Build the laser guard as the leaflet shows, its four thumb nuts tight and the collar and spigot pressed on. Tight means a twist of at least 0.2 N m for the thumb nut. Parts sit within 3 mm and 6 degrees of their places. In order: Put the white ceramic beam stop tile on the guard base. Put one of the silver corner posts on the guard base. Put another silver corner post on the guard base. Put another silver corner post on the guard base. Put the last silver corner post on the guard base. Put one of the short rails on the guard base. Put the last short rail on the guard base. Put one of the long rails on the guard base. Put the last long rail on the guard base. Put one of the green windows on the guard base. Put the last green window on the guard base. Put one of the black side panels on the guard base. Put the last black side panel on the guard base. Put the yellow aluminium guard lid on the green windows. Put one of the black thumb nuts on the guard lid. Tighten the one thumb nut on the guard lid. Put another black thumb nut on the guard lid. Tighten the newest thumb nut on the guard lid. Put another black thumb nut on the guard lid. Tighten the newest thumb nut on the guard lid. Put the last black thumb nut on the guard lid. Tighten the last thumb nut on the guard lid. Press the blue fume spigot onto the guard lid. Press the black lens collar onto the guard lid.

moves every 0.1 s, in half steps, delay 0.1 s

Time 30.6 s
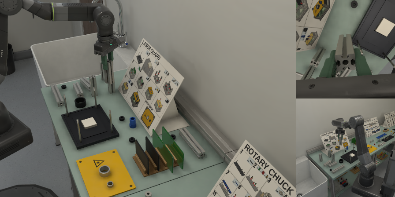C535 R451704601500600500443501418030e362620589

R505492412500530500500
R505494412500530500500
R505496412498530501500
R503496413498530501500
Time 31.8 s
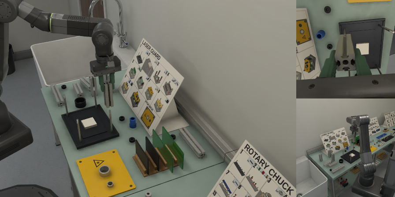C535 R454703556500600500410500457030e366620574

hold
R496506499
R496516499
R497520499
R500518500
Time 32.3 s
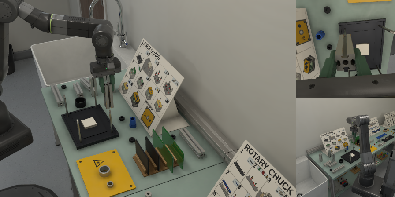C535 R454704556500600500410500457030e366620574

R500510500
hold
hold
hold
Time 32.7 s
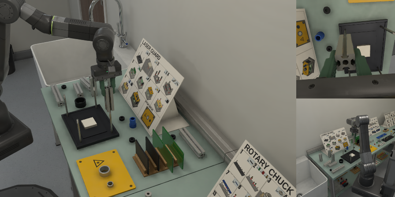C535 R454707556500600500410500457030e368621574

hold
R498504501
R498510501
R498514501
R498514501501498497500
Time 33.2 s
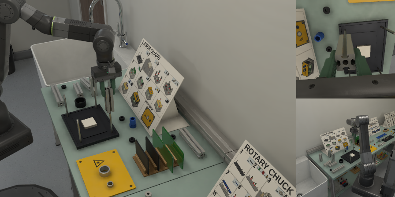C535 R454709556500600500410500457030e368621574

R497512499
R497508499
R498504501
hold
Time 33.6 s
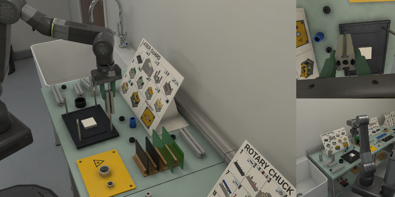C535 R454712556500600501410501456030e369622573

R498498501
hold
R497500499
R496508499
R496518499
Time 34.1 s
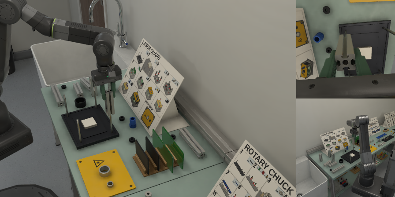C535 R454712556500600501410501456030e369622573

R498530501
R500538500
R498542501498500501500
R496540501
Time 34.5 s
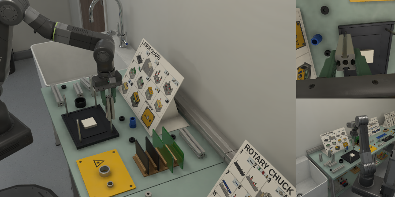C535 R454720556500600501410501456030e371623573

R496540501
R496540501
R498540501
R498540501
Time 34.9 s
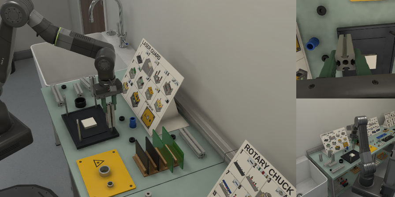C535 R454730556500600500410500456030e375625573

R498538501500502500500
R496532501
R496524501
R496514501
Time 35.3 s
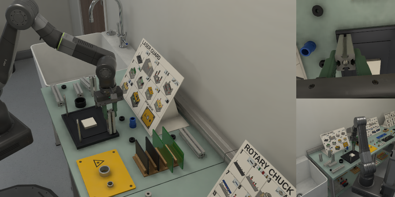C535 R454737556500600500410500457030e379627573

R496506501
hold
hold
R496502499501500502520
hold
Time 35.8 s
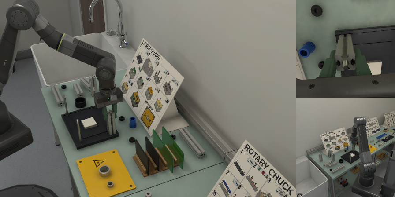C535 R454739556500600500410500457030e380628574

R496502501500500500500
hold
R498498501
hold
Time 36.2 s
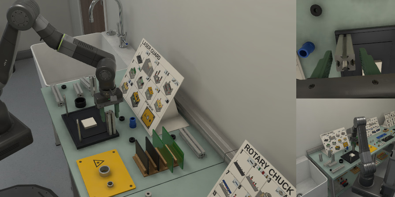C535 R454740556500600500410500457050e380628574

hold
hold
R496476501
R497450503
R496428508
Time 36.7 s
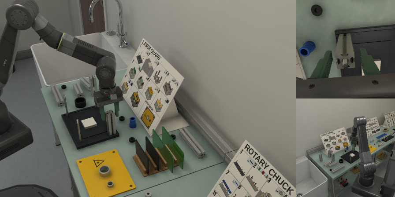C535 R454736556500600500410500457050e379627574

R492420515
R483432539500502500500
R473456565500504500500
R467482582500504500500
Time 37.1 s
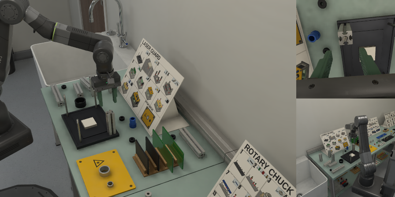C535 R452723561500600500410500457050e371623575

R465496587500504500500
R466504589500504500500
R467504588500504500500
R467506588503504501500
